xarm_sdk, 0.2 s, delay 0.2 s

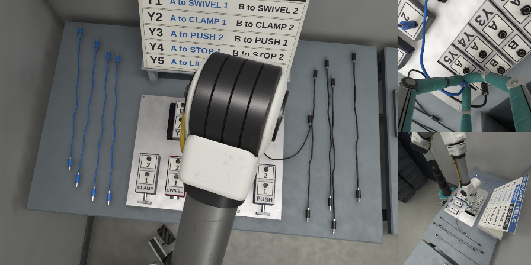R 287 -639 101, -9 -15 -98, 82 -57 1, 5, tips 0 -8 198, 9 1 198, -7 8 199. Base. Camera 148 -366 1083, 19 -15 -97, -64 -77 -1
arm.set_servo_cartesian([287.2, -639.1, 101.2, 179.4, 10.1, 54.9])
arm.set_gripper_position(27)
arm.move_thumb(0.0, -7.9, 198.0)
arm.move_index(8.7, 1.3, 198.3)
arm.move_middle(-7.4, 7.7, 199.1)
base.move(0.0, 0.0, 0.0)

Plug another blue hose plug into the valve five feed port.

arm.set_servo_cartesian([287.7, -639.1, 98.9, 179.7, 10.1, 54.9])
arm.set_gripper_position(0)
arm.move_thumb(0.0, 2.1, 194.5)
arm.move_index(-5.8, -3.7, 192.8)
arm.move_middle(6.1, -3.7, 192.6)
base.move(-0.1, 0.0, 0.0)
